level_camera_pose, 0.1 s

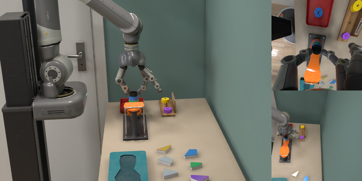R -36 613 1834, 0 100 2, 99 0 11, 27, tips 0 -26 176, 30 107 169, 0 24 178, -30 107 170. Camera 755, -1 32 95, 100 4 0
R491653708500600502599500511027t500500500i500500500m500500500r500500500

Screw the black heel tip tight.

R491653709500600501600500508011t500504499m500494498
